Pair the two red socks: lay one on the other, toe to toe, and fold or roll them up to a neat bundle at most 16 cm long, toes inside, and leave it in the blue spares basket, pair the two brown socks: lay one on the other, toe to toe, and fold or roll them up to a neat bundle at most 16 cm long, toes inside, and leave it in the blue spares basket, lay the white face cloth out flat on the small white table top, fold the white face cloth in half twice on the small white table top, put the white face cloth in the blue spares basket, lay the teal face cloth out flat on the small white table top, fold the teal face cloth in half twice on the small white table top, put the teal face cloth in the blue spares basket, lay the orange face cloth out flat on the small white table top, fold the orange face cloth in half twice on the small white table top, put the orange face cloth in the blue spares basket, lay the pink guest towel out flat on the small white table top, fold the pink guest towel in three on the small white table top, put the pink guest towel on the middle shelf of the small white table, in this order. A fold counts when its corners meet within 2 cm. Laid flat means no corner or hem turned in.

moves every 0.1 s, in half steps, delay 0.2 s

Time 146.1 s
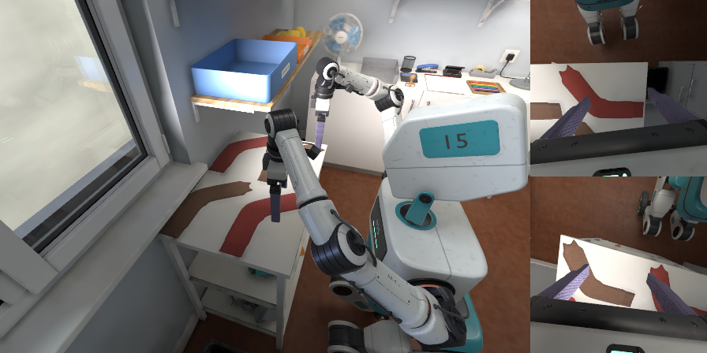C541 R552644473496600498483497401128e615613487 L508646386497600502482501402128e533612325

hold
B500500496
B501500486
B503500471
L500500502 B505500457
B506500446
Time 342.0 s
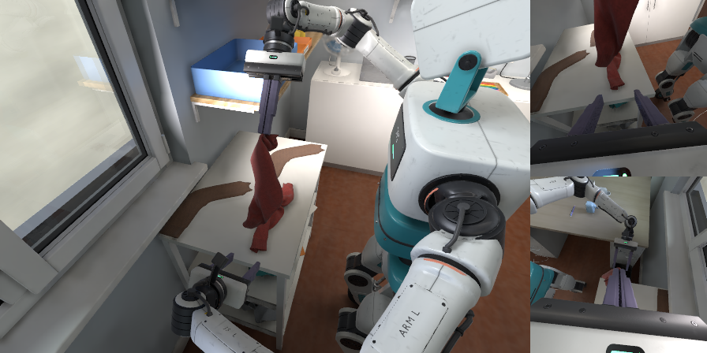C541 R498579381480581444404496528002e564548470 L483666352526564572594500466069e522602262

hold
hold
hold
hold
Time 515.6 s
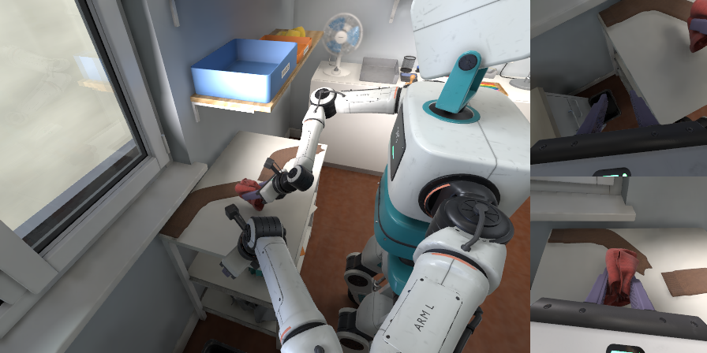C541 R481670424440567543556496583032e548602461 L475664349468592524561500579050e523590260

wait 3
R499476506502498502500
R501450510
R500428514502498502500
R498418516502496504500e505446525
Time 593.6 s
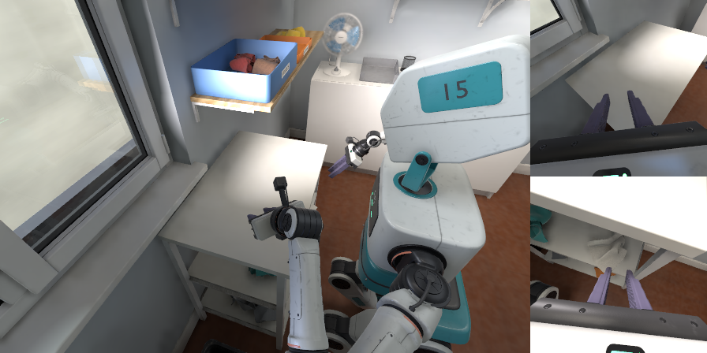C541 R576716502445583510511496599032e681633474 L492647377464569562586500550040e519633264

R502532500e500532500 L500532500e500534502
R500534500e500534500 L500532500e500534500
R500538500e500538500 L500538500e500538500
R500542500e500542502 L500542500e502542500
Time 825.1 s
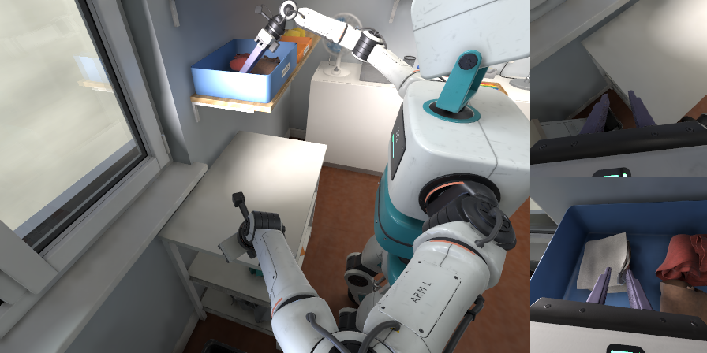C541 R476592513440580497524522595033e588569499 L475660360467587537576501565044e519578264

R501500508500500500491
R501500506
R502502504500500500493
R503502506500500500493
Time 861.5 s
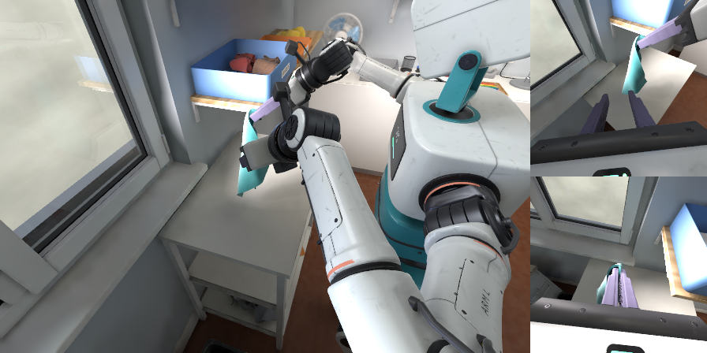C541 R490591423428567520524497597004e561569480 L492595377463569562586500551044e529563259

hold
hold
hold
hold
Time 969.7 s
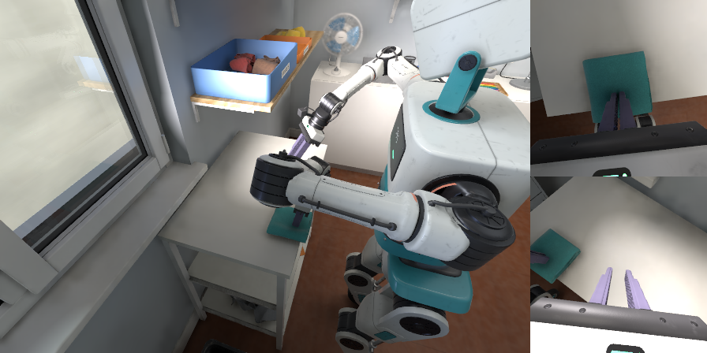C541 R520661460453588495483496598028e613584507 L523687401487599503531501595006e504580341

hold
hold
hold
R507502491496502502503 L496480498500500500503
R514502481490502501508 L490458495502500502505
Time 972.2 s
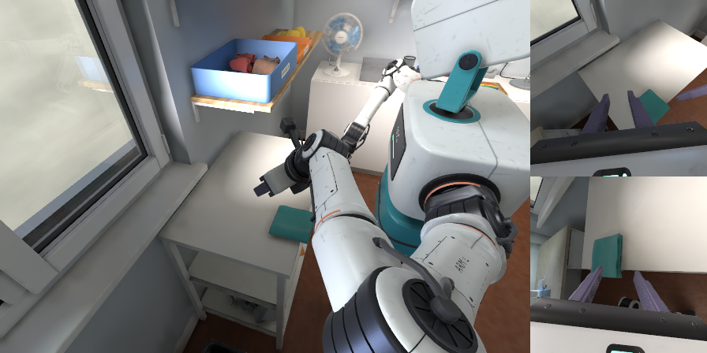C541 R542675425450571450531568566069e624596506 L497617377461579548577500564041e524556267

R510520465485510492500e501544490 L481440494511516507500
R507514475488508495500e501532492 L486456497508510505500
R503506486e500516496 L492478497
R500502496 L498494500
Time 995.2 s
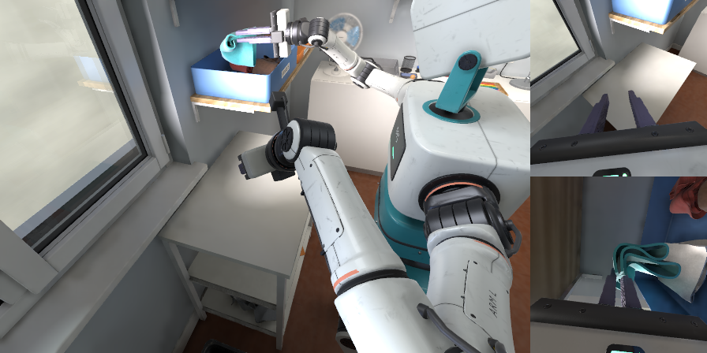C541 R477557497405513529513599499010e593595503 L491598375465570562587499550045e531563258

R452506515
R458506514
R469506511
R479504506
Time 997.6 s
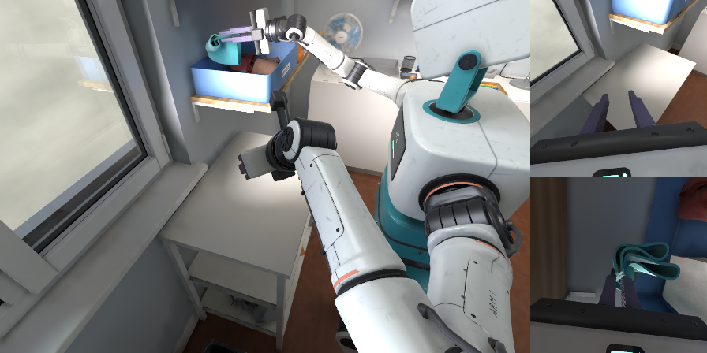C541 R463560510406517529517599497010e584594499 L491598375465570562587499550045e531563258

R500514522497500492500
R498518520495500487500
R500524516496500485500
R499528512494500483500
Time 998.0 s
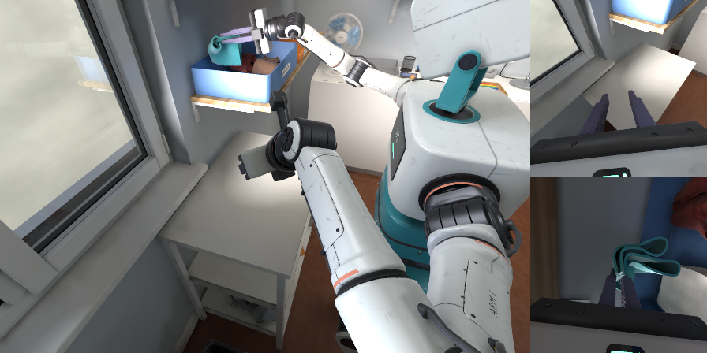C541 R462563516407524528524597495010e584591499 L491598375465570562587499550045e531563258

R499530512494500481500
R499530510494500479500
R502526504494500481500
R510514499495500487500
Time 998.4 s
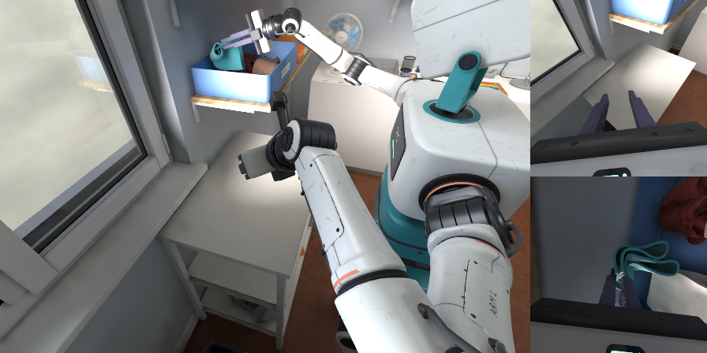C541 R462569519410535527534594492010e583590499 L491598375465570562587499550045e531563258

R521504494497502492500
R527498493
R527498493500500496500
R527500491
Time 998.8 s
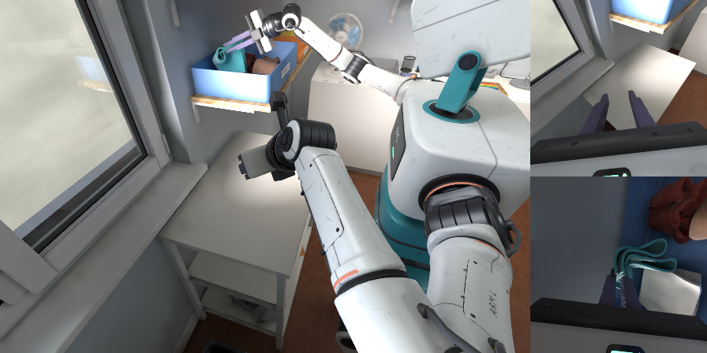C541 R465571518414543526542590489010e582588498 L491598375465570562587499550045e531563258

R527500491498500496500
R527500489497500494500
R529500489497500492500
R529502491497500492500
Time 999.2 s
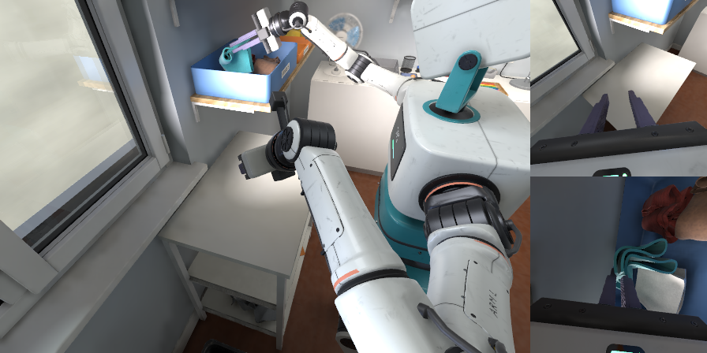C541 R472571516415546526544589488010e586588501 L491598375465570562587499550045e531563258

R527504491
R527506491499500494500
R525508491499500494500
R523506488498500496500
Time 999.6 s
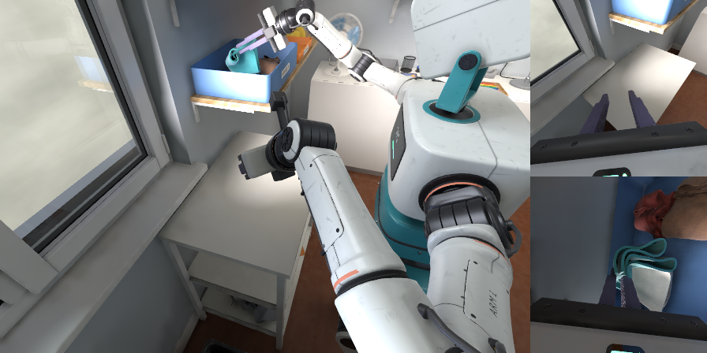C541 R477571514417549525547587487010e589588502 L491598375465570562587499550045e531563258

R523510490498500496500
R519510492498500496500
R513506493
R506504497498500498500
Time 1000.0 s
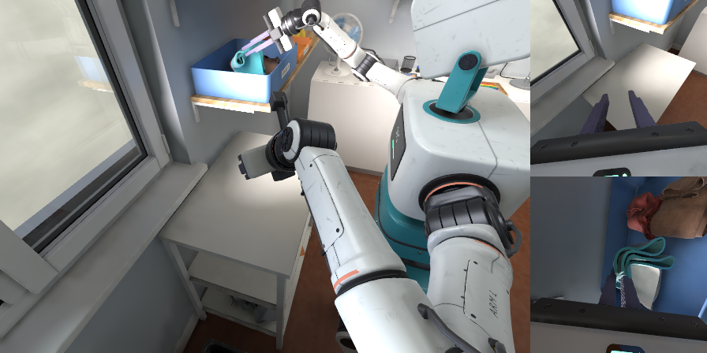C541 R483573511418552525550586486010e593588503 L491598375465570562587499550045e531563258

hold
hold
hold
hold
hold
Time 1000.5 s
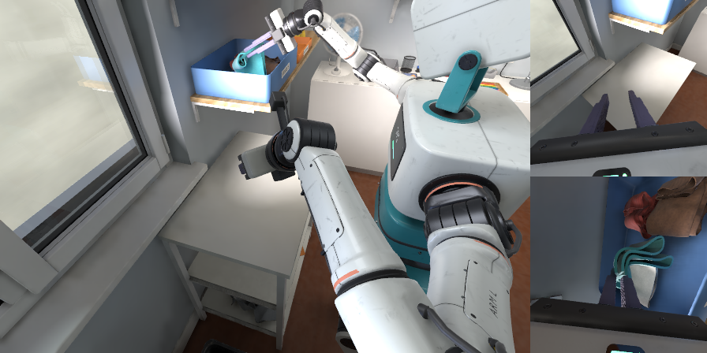C541 R484574511418552525550585486010e593588503 L491598375465570562587499550045e531563258

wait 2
R503502494500502498500
R503504488499506494500
R504508484497510492500
R506512483497512492500
R506514481497512490500
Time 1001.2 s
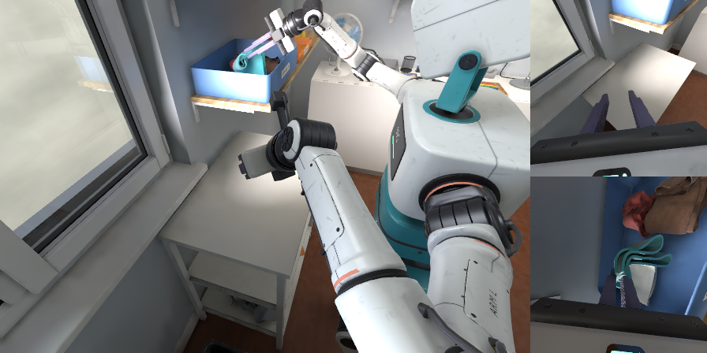C541 R484574509420554527552584484010e592588503 L491598375465570562587499550045e531563258

R506514481495514489500
R502516478495514491500
R500516480495514491500
R500514480495514491500
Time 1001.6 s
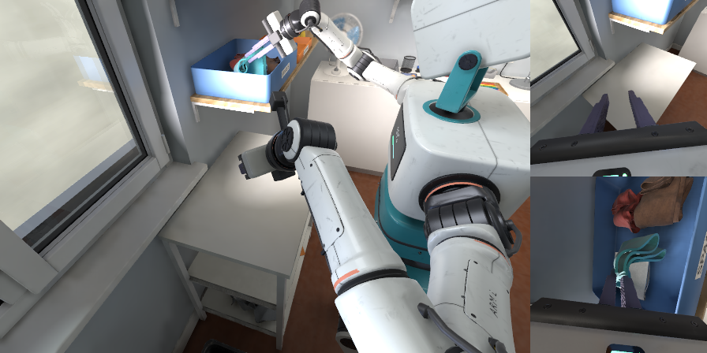C541 R485577504428561533555580475010e586586500 L491598375465570562587499550045e531563258

R500512482495514491500
R500512482495516491500
R500512482495516491500
R500516482495516491500
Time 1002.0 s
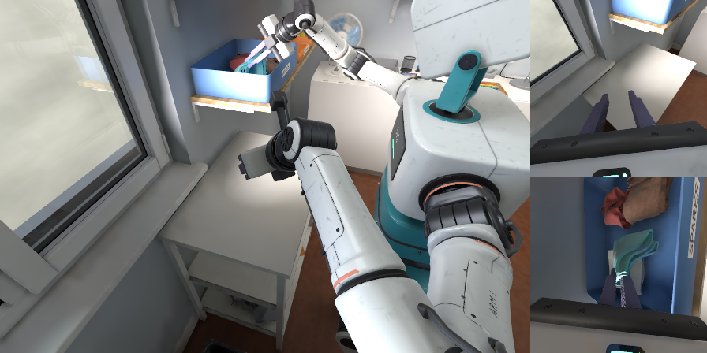C541 R485580500434565538557576468010e581585498 L491598375465570562587499550045e531563258

R500518482495514493500
R500520484495512493500
R500522486495508493500e487496491
R499522488495504493500e494496495
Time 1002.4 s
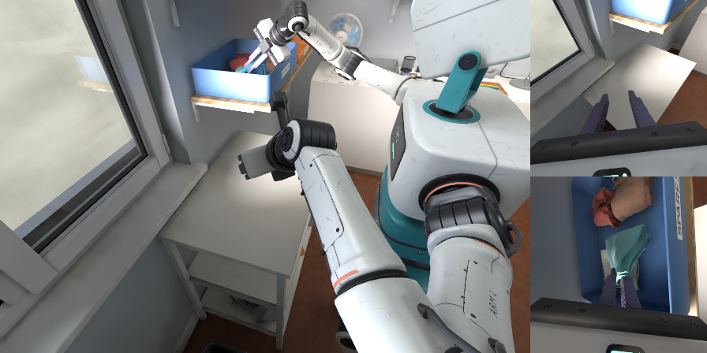C541 R485584496443571542557571458010e574583493 L491598375465570562587499550045e531563258

R501522490493504493500e494500495
R501518494e492504495
R498514496496500496500
hold
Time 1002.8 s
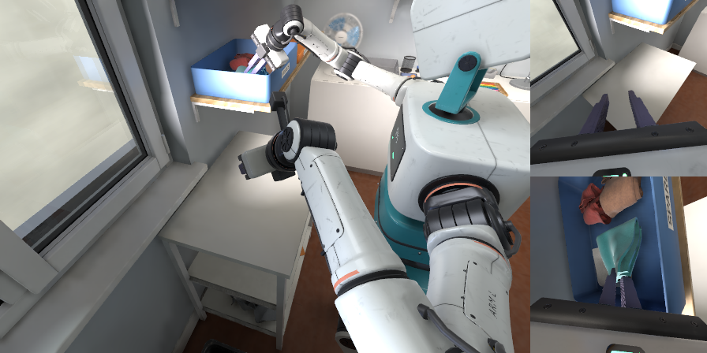C541 R485588494447574541558567454010e573583493 L491598375465570562587499550045e531563258

hold
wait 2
R500504498500500500515
R500506498500500500514
hold
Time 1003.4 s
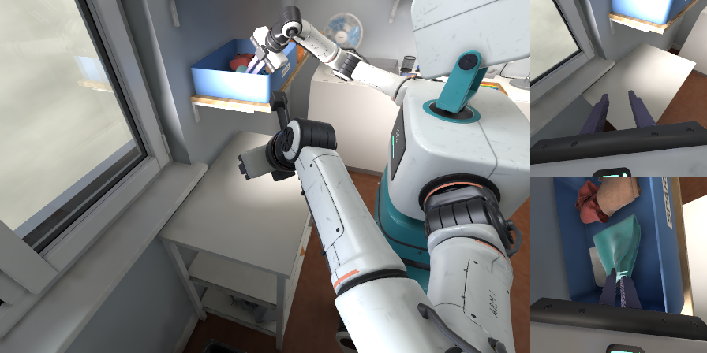C541 R485589493448575541559566454010e572583492 L491598375465570562587499550045e531563258

R500502500
hold
hold
hold
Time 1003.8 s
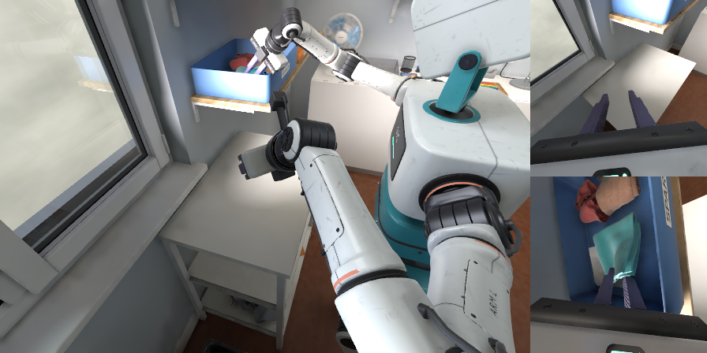C541 R485590493448575541559566454024e572584492 L491598375465570562587499550045e531563258

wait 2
R501498492496498498500
R501496486494494495500
R502494482495488493500
R504490482497484494500
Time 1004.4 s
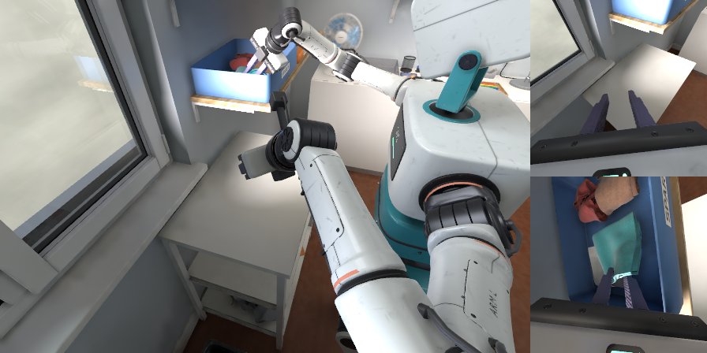C541 R485590492448576539560565453024e572583492 L491598375465570562587499550045e531563258

R506484483498480496500
R506482485498480498500
R505480490500482502500
R505478494502484504500
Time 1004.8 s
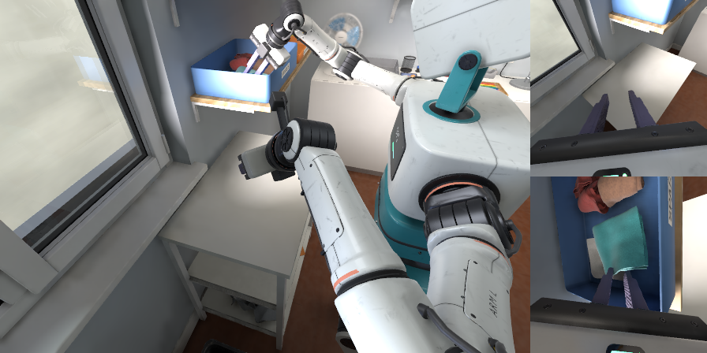C541 R485588489447579531568561459024e572582492 L491598375465570562587499550045e531563258

R505478494503486506500
R505478494505488511500
R504478496505490513500
R506478499505490513500
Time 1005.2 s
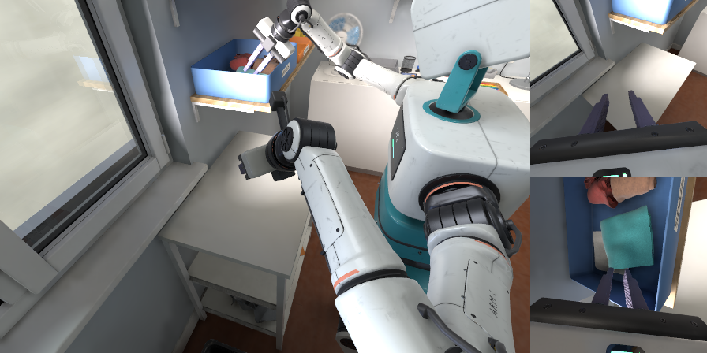C541 R486582487440576525570565470024e576582495 L491598375465570562587499550045e531563258

R506476499506490515500
R506476501506492517500
R506476503506492519500
R506478505508494519500
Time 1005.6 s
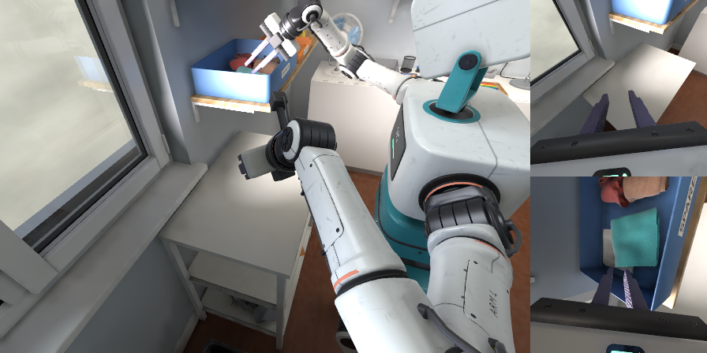C541 R488577487431568524564573478024e581584498 L491598375465570562587499550045e531563258

R503480506506496517500
R504488504502496514500
R502494500501498508500
hold
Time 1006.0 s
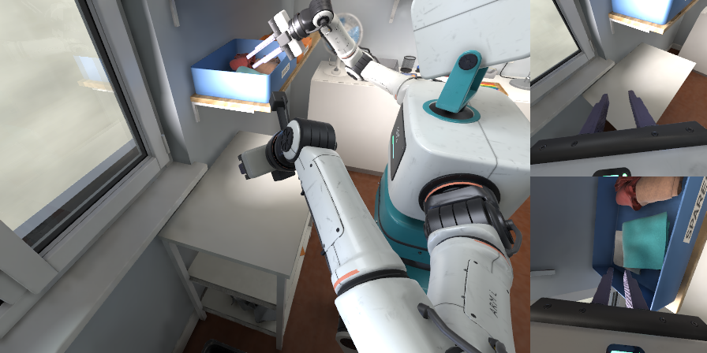C541 R489573488422558524556581484024e586586500 L491598375465570562587499550045e531563258

hold
hold
R496490504503500508500
R487480505506500517500
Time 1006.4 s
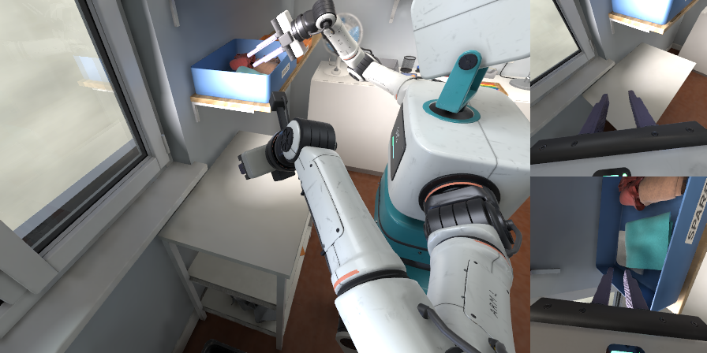C541 R489573488420555524553583485024e588587501 L491598375465570562587499550045e531563258

R479470506509500525500
R471464507509500529500
R467466507509500529500
R465470506509500525500
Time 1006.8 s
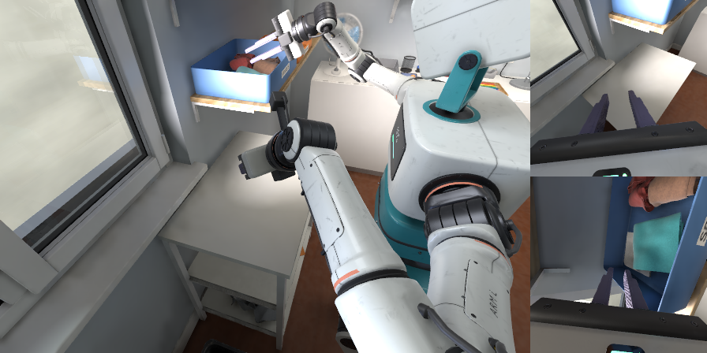C541 R487569488414545526543590489024e589589502 L491598375465570562587499550045e531563258

R461476508506500521500
R459480512504500517500
R458484514505500513500
R459488512503500508500e487500495
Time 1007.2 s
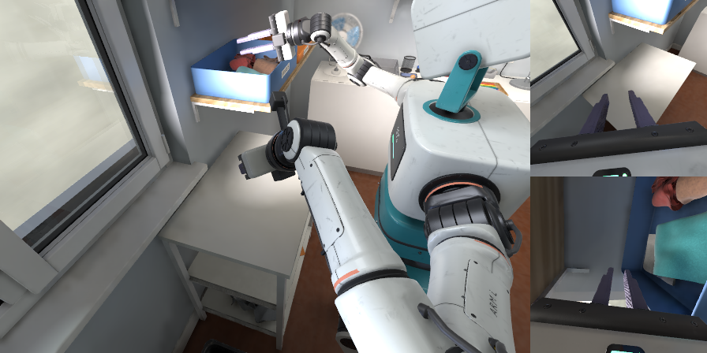C541 R479562490408526528526596494024e588592501 L491598375465570562587499550045e531563258

R467492511501500506500e488498495
R477494508
R489498505
hold
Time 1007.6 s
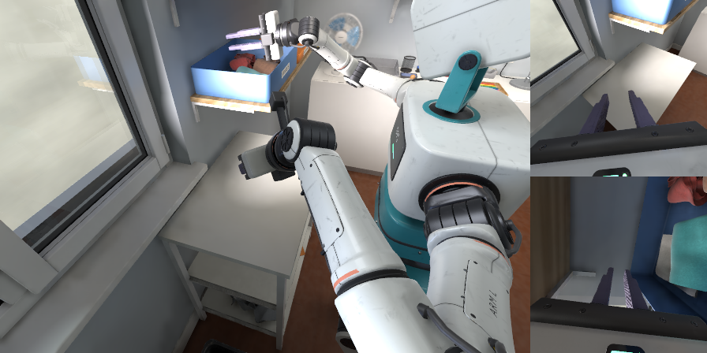C541 R470560493406519529519598497024e585592500 L491598375465570562587499550045e531562258

hold
hold
R504508498499500494500
R506516497497500488500
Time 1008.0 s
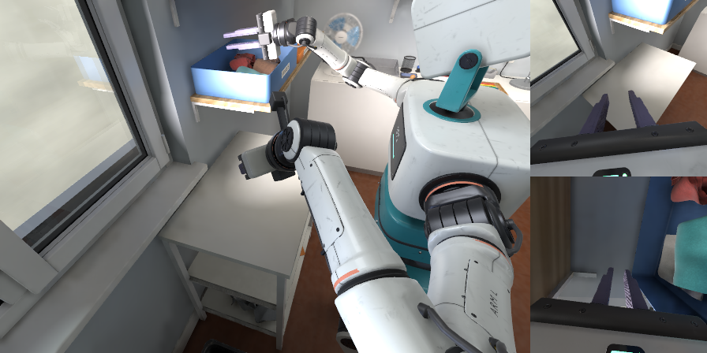C541 R469559494406519529518598497024e584593499 L491598375465570562587499550045e531562258

R509524495496500483500
R511530495494500479500
R511526495494500481500
R508518497495500487500
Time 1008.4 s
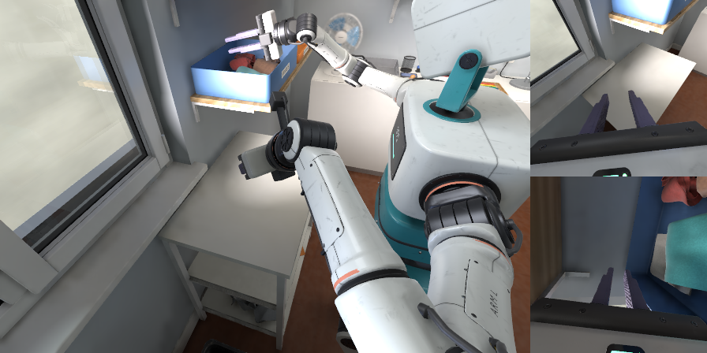C541 R470563493408528528528596494024e583591499 L491598375465570562587499550045e531562258

R504512498497500494500
hold
hold
hold
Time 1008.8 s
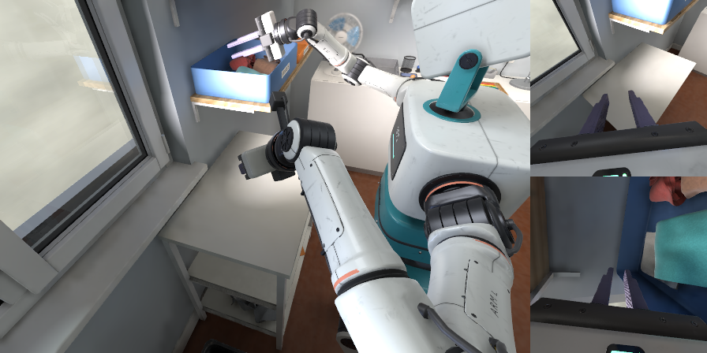C541 R472567492411537527535593491024e582590499 L491598375465570562587499550045e531562258

R523494492502500504500 L500494498
R548486485503500510500 L498488496502500500500
R567482475505500513500 L498482496
R574482462505498511505 L498478496502500502500
R570486449505494509500e544494517 L498478498
